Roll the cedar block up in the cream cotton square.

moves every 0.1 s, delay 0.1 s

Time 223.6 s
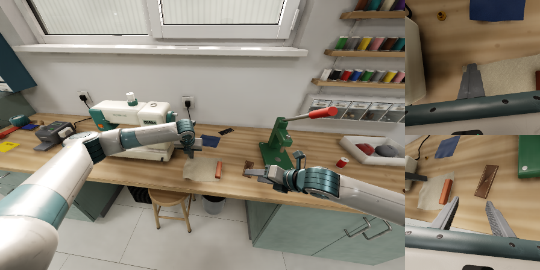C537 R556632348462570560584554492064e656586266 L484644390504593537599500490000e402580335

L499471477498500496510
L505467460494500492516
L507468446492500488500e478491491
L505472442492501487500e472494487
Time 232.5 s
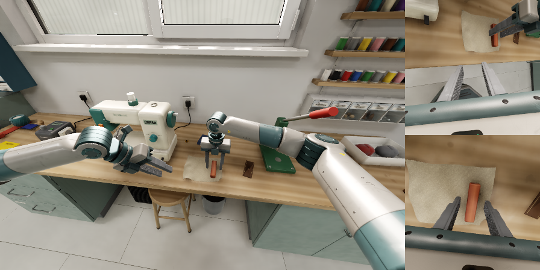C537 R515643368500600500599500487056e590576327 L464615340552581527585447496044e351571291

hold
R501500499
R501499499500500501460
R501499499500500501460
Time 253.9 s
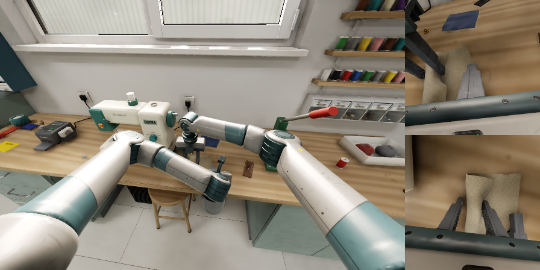C537 R487645373500600500600500492046e561575331 L514643369501561580599509493000e435584342

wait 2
R501499498 L501500498
R503498497500500500493 L501496495
R504498495 L501489486498500499500
R505498494500500500480 L501482475497500498500e501493502
R506498494 L498478464495500496500
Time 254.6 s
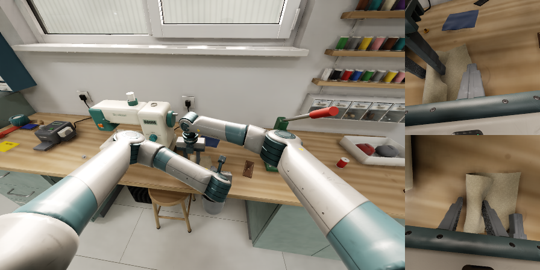C537 R488645372500600500600500492046e562575331 L514642367501561579599508493000e436583341

R506499495 L494478458493500494500
R505500497 L489481459490500493500
R503500499 L485484464489500493500e479492500
R501500499500500500495 L482488471488500492500e472481501
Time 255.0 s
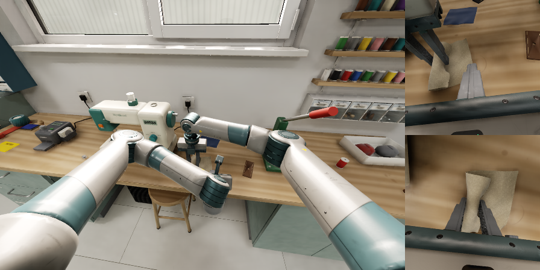C537 R489644371500600500600500492030e564575331 L512635354505567574600501492000e434583341

R501500499500500501500 L480491477488500491514e462479500
R501499499501500507500 L480494484486501490507
R502497499501500514500 L479496490485501490514
R503495499502500522500 L478495498483502489500
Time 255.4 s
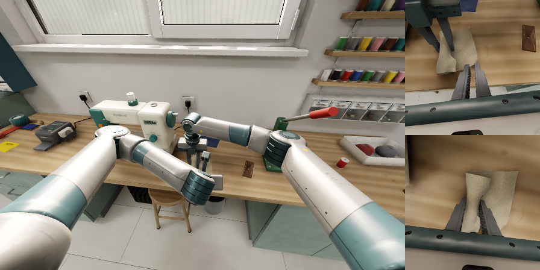C537 R490644371498600500600502492030e566575331 L506632346513576564599490492014e422577341

R504494499502500529500 L477495504482503488521
R505493498503500534500e566542475 L475494511480505485500
R505493498503500536500 L473494518478507483516
R506493499503500537500 L472495525477508481500
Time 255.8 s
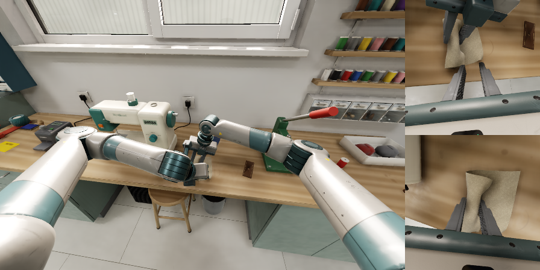C537 R490643371469595502595531493030e585584326 L498631346526585546596474493032e398574334

R506494499503500536500 L473495530477509479510
R506495500503501531500 L476496531480510478500
R505496500502501526500 L481497531483509478500
R503497500502501518500 L490499526488507484500
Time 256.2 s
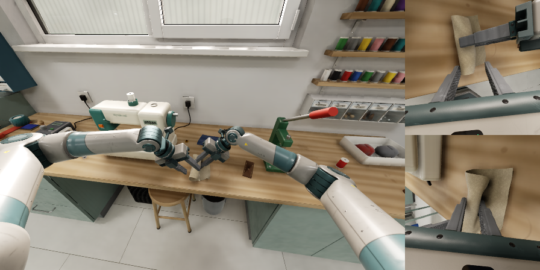C537 R492642371433574505574567494029e603601314 L488630355549585518587451493058e374571319

R502498500501500511500 L498501519492505491500
R502499499501500506500 L503501510
R501499499
hold
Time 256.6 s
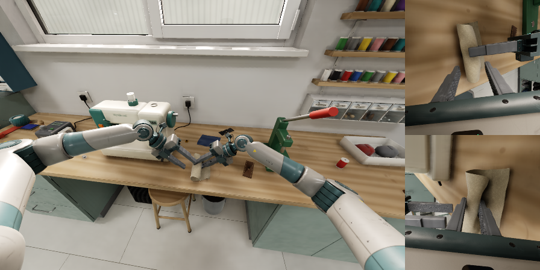C537 R493641371422562506562578495029e607608307 L486630363562578504578438494058e371573316

hold
L501498491504497504488
L504497482509494508470
L509496473514492513500
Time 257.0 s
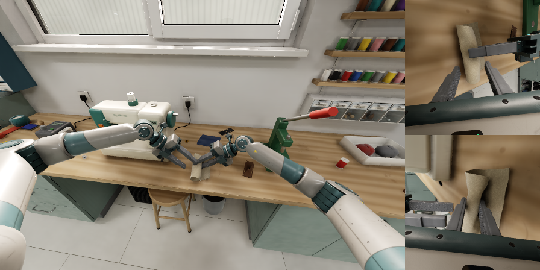C537 R493641371421561506561579495029e607608307 L486631363561579505579439494051e372573316

R501499498500500499500 L515497468517491516482e520489519
R500499499500500497500 L521499467519491519500
R500499499499500494500 L525500468520491520490
R499499499499500489500 L527501473521492520500
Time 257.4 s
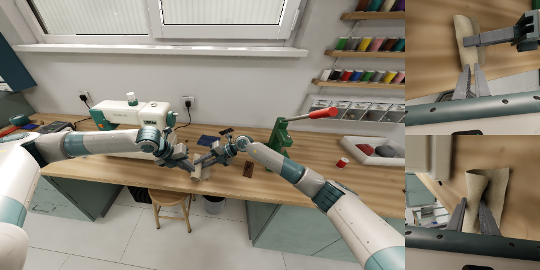C537 R493641371422562506562578495029e607608308 L490630353545586525589455492010e377570321

R498499499499500485500 L528503478522493519500
R498498499499500481500 L526505485522494518500
R498499499498500479500 L524507491522496517500e592512530
R497499499498500476500 L521508499522497515500e583505522
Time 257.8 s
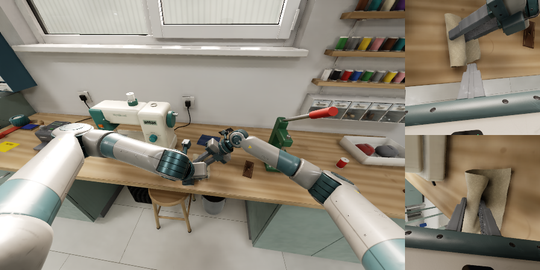C537 R492641371432573505573568494029e603601313 L499631345522584550597479492000e404572337

R497500500498500475500 L518509507522498514500e576495516
R497500500498500475500 L514509516521499512500e561492510
R498501500498500476500 L510509524519499511500e546496505
R498501499498500477500 L506511531516500509500e526500502
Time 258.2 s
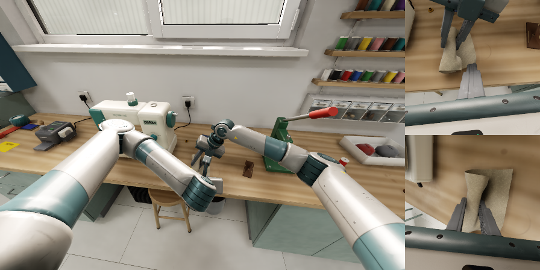C537 R491642371456590503589544493029e592589323 L506635347507571570600498492000e431572343

R498501499499500478500 L503512536512500507500e511500501
R498500499499500483500 L501514537508501505500
R499499499500500487500 L500514534505501503500
R500499499 L499513527
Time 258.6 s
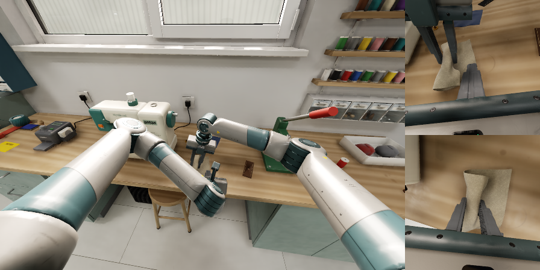C537 R490642371480598502598520492029e578580328 L508639359501559581599508493000e438572344

R500498499500500497500 L499511519501500501500
L499508510
L500505504
L502502501
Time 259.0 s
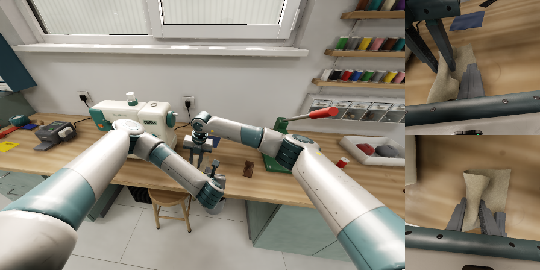C537 R490642371486599501599514492029e575578329 L507643367500557582599511492000e436574343

L505502499e506500500
L511502499e512501500
L515502498e515502500
L517502497e515503500
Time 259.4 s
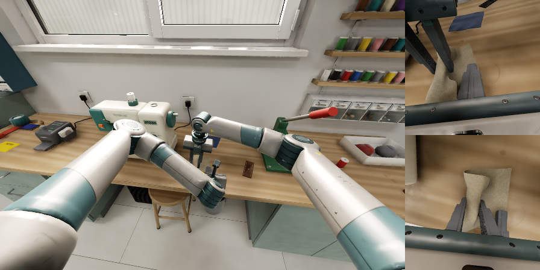C537 R490642371486599501599514492029e575578330 L509644367500556583599510493000e438574344

L515502497e513502500
L511502497
hold
hold
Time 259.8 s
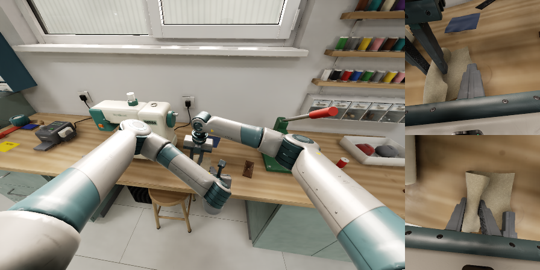C537 R491642371486599501599514492030e575578330 L513643367500556583599511493000e442574344

hold
hold
R499499499500500497500 L502502497
R500498499499500493500 L501502497
R499498499499500490500 L500502494
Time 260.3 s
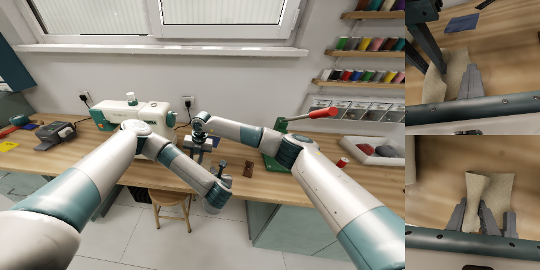C537 R491642371488599501599512492030e574577330 L513643367499556583599511493000e443574344

R499498499499500489500 L500502492
R499498499500500492500 L500502488
L500502487
L500502487
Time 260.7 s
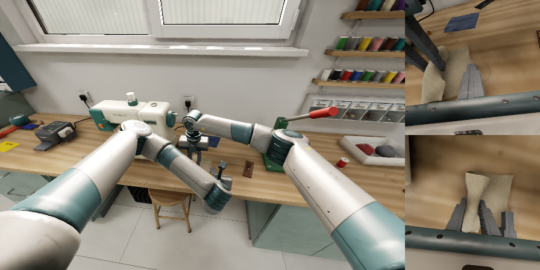C537 R491642371500600500600500492029e566574331 L513643365500556583599511493000e443574344

L500502489
R500501499 L501502491
R499502499
hold
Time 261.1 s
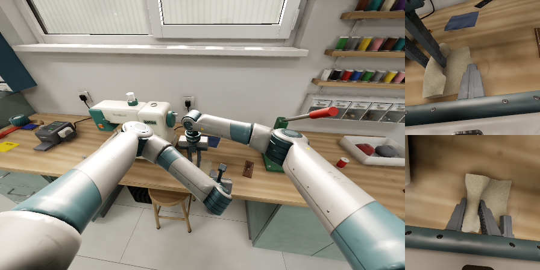C537 R491642371500600500600500492030e566573331 L513643363500556583599511493000e443576344

hold
R500501500
hold
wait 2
R499502499
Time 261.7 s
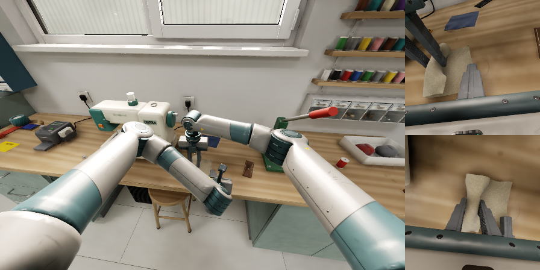C537 R491642371500600500600500492030e566574331 L513643362500556583599511493000e443576344

R499504499500500500514
R499504499500500500510
R498503499500500500507
R497501499
R495501499
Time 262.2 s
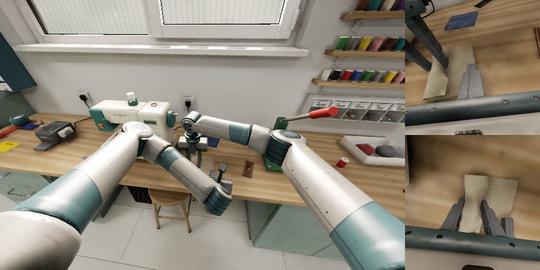C537 R490643371500600500600500492047e565574331 L513643362500556583599511493000e444576343

R493500500
R491500500500500500495
R491499500
R492499500
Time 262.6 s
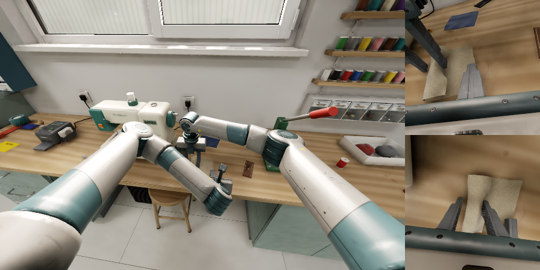C537 R488644371500600500600500492043e563575331 L513643362500556583599510493000e443576343

hold
hold
R500500499
hold
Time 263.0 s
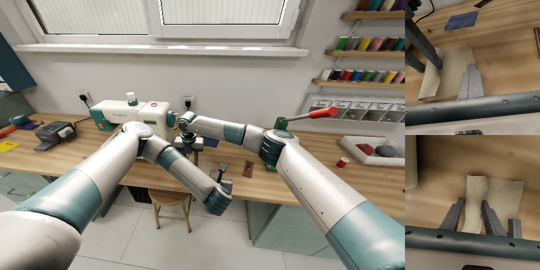C537 R486644371500600500600500492043e560574331 L513643362500556583599510493000e443576343

hold
R500499499
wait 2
R502500499500500501493 L500500497
R504500499500500501483 L500498496
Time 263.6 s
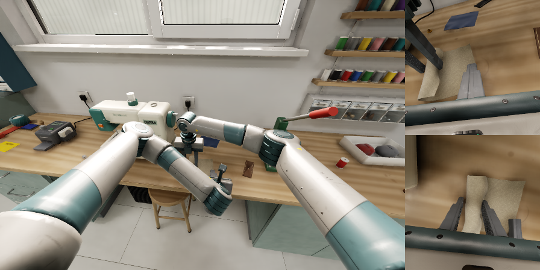C537 R486644371500600500600500492042e560574331 L513643362500556583599510493000e444576343

R506501499 L500491490496500498500
R506502498 L499483483493500496500e490488502
L495478475490499494500
R503502498500500499494 L491478470489499494500
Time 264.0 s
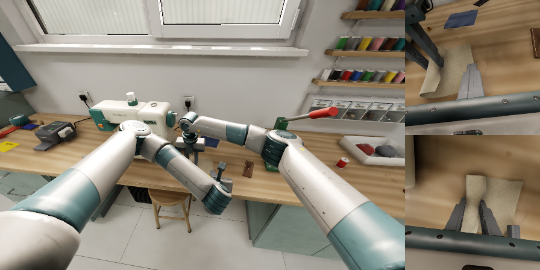C537 R487644371499600500600501492031e562575331 L513640358502560580599507492000e442575344

L487481470488500493500
R502501499500500500500 L483483473488500493500
R502501499500500503500 L480488479487500492500e456490498
R502500499501500508500 L478491484485501491514
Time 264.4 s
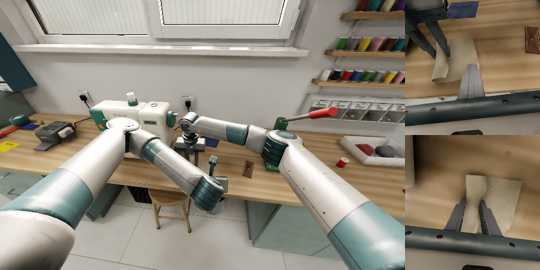C537 R487644371499600500600501492031e563575331 L508634349507571570600498492000e434572344

R503499499501500515500 L477494490484501490507
R503499499502500522500 L477495494483502490514
R503499499502500528500 L477495501482503489500
R504498499503500532500 L476494506481504488518
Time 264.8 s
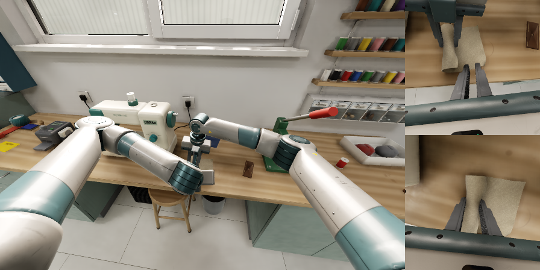C537 R488644371481598502598519493031e573578330 L500632346517581556598484492014e415568341

R504498499503500534500 L474494513480505485500
R504497499503500535500 L473494519480506483516
R504496499503500534500 L473495525480507481500
R504496499503500531500 L475495528480508479510
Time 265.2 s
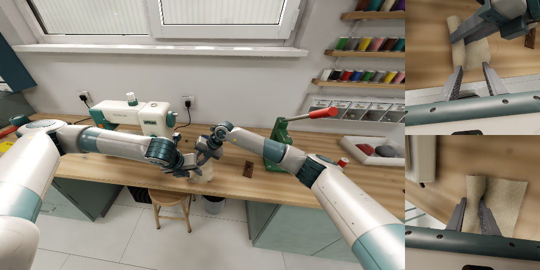C537 R489642371441581504580559494030e597596318 L490630351537588530593463492048e381564325

R505496500502501526500 L479496529481509478500
R504498500502501520500 L483497528483508478500
R503499500501501512500 L491499523488507484500e490508490
R502500499501500506500 L498501517493505491500
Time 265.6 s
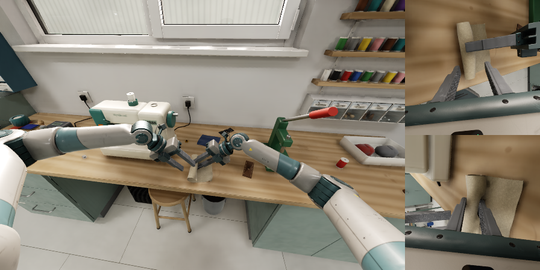C537 R490641371423564506564577495030e604605311 L484630360558581510581442494058e370565316

L503501508497503497500
hold
hold
hold
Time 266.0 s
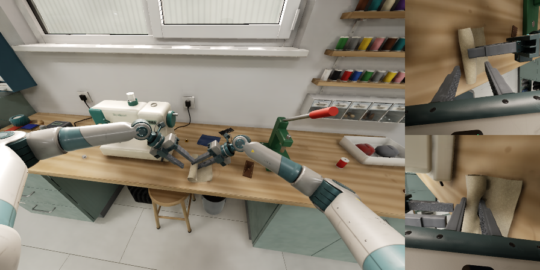C537 R490641371421561506561579495030e605608309 L484630364562578504578438494058e370566316

L505507499
L509514499
L513520498
L514519498500500500492
L514516498
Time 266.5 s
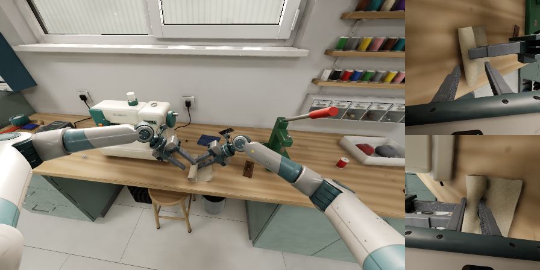C537 R490641371421561506561579495030e605608309 L486634364562578504578438494058e372568318

L513514498500500500479
L510511498
L507508498500500500486
hold
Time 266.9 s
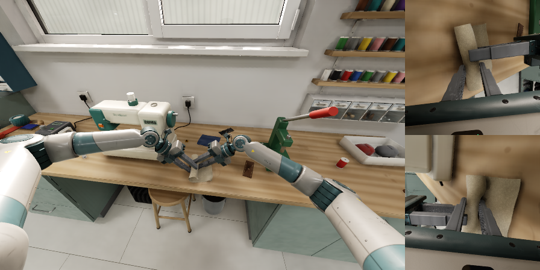C537 R491641371421562506561579496030e606607309 L490639363562578504578438494033e375571320

R498501499 L503504498
hold
L503504499500501500493
hold
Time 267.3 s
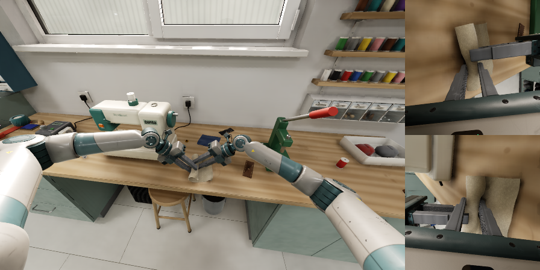C537 R491641372422562507562578496031e606607309 L490640363562578505579438494025e375572320

L503503498500500500504
hold
hold
hold
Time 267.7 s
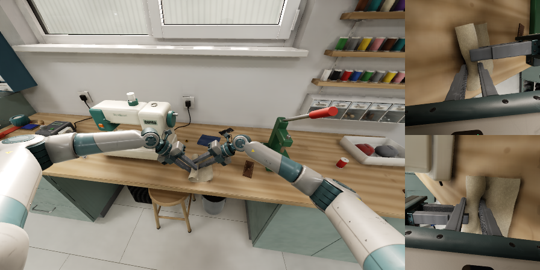C537 R491641372422562506562578496031e606607309 L490640363562578505579438494026e375572320

L503503499499501500500
hold
hold
hold
L502501498
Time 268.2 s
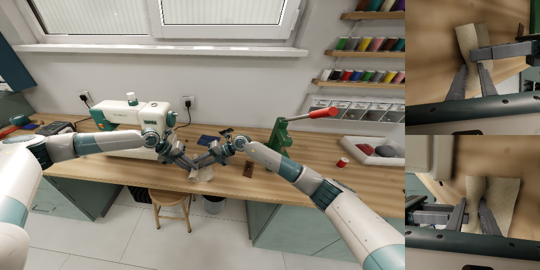C537 R491641372422562507562578496031e606607309 L490640364562578504579438494026e375572320

R498500499499501501515 L500500499
R499498499499501501509
R502498500499500500510 L500500499500500500504
R502495505
R501494514500500500512
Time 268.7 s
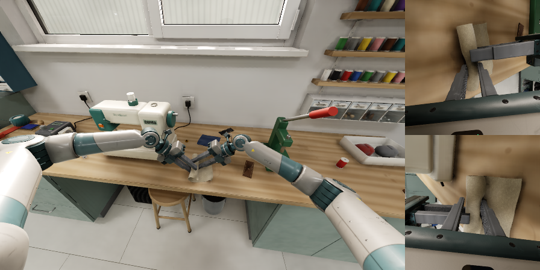C537 R491640371421561507561579495040e606607309 L490640363562578504578438494024e375572320

R501496525
R501497533500500500503
R502497535
R502498531 L501500499500500502500
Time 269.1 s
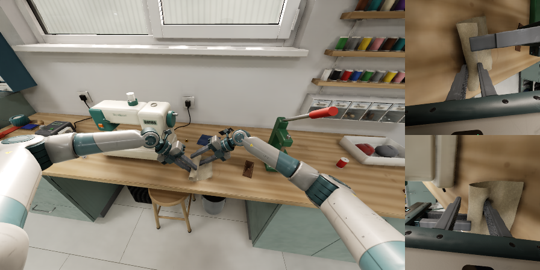C537 R491638378421561506561579495054e601605312 L490640363562578504578438494023e375572320

R503498521 L503500498501500510500
R504498512 L506501497502500520500e532477527
R505499505 L509502497503501530500e553466540
R506499501 L511503498503500537500e570462546
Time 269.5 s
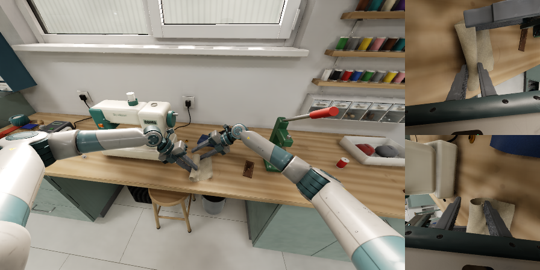C537 R492638387421561506561579495054e597603315 L491640363555583504583445494023e379569323

L510504499503500539500e583463546
R505500499 L508505499503500537500
R510499499 L505504499503500527500
R517496499 L501503499502500517500
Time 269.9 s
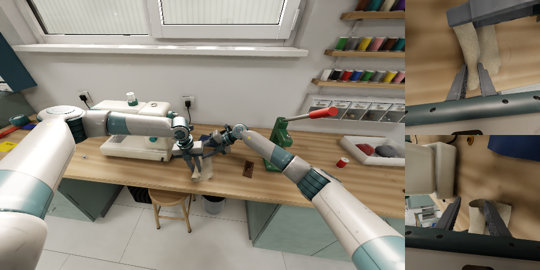C537 R493638388421561506561579495054e597602315 L494640363511599507599489492024e408553340

R523493495
R525490490 L499502499501500503500
R520492491
hold
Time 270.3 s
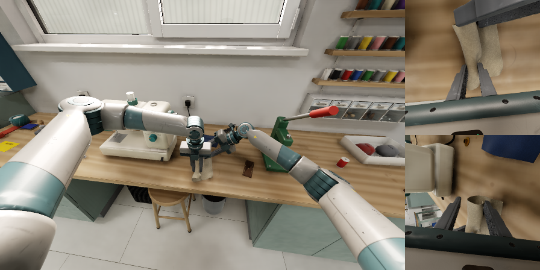C537 R500636387421561506561579495054e602602313 L494640363502600509600499492024e412552341

R503498498500500500500
hold
hold
L499501499500500500514
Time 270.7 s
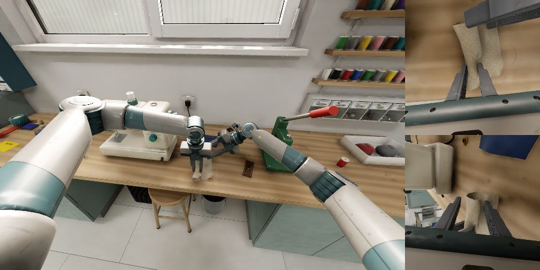C537 R503635385421561506561579495054e605601312 L494640363501600509600500492024e413552341

L500500499500500500522
L501496499
L500491499500500500504
L499484499500500496500
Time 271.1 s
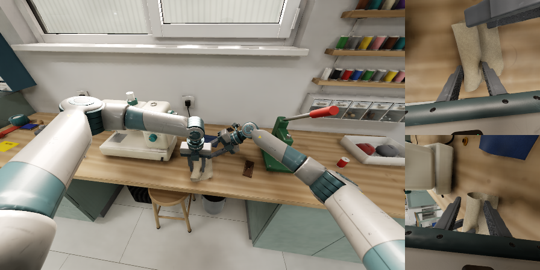C537 R503635385421561506561579495054e605601312 L494640362501600509600500492046e413552341

R499498498500500498500 L496478499501500491506
R499495494499500490500 L492476499503499483500
R498491490498500481500 L487477499505499476504
R496489487498500471500 L482482499505498470500e418520461
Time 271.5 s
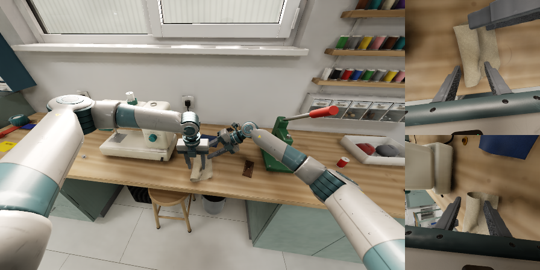C537 R502635385423564506563577495054e605600313 L493634362510599510599491492056e405550338

R493490486497500466505 L478486499505498465500e415529450
R490493486497499463500 L477492499504497465500e421532445
R490496486497500462496 L477496500504497468500e434530446
R490499486497500463500 L482499501503497476500e453524457
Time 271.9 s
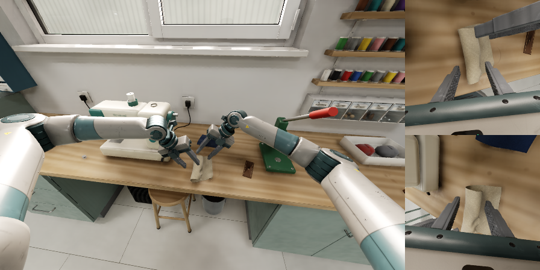C537 R501633381451587504587549493059e598583322 L487630362545588517589455493060e377559323

R490500487498500466500 L488499501502498484505
R492503490498500473500 L494499500501499492500
R495506493499500480500 L498500499501499497497
R498505496499500488500
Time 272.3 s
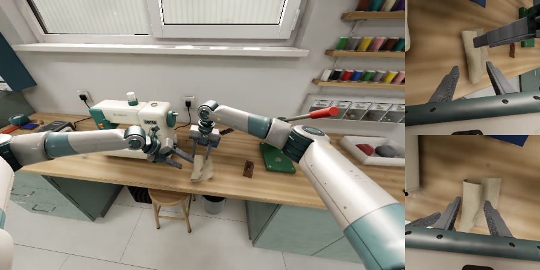C537 R497633376489599501599511492056e577569331 L482630363563574521577436494065e365565311

L502500499500500500500
hold
L501499499
hold
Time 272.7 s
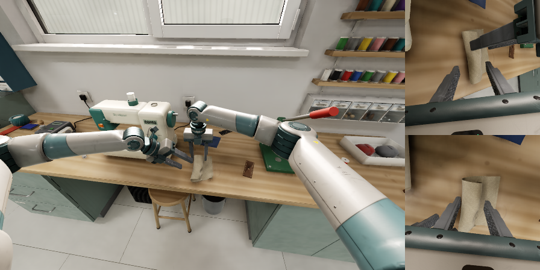C537 R496634376500600500600500492056e569567332 L482630363564574521576436494062e364566310

hold
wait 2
R499507499500500500506
R498514499
R498520499
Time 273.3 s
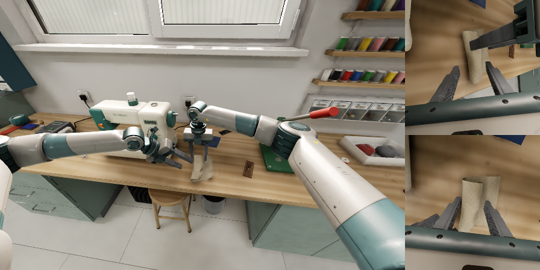C537 R496635376500600500600500492062e569568332 L482630363564574521576436494062e364565310

R500519499500500500496
R501514499
R502508499501500501462
R502504499
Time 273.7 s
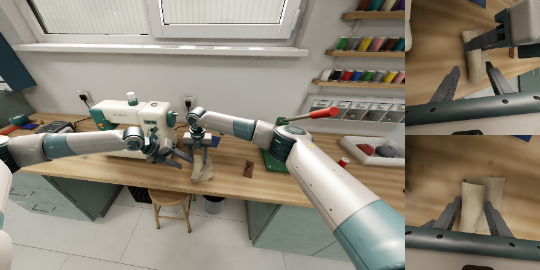C537 R495641376500600500600500492058e568571331 L482630363564574521576436494062e364565310

hold
R502501499500500500500
hold
R502501499500500504500
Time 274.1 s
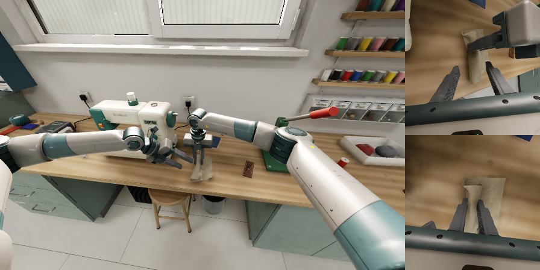C537 R496642376499600501600501492023e569572331 L482630363564574521576436494062e364566310

R503500498501500510500
R504500498501500518500
R505500498502500525500 L502499499
R505500498502500530500 L505499500
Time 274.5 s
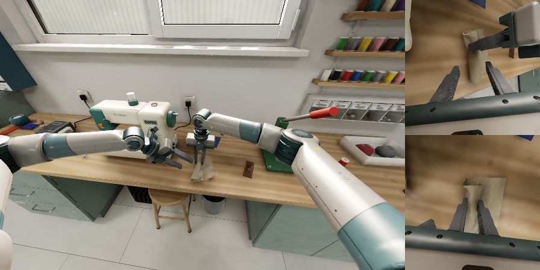C537 R496642376490600502599510492023e576574330 L482630363564574521576436494062e365566310

R505500498502500534500 L509500502499501500500
R505500498502500535500 L513500505497502500500
R505501498502500535500 L515501507496503500500
R505500499503500532500 L516501508497503500500
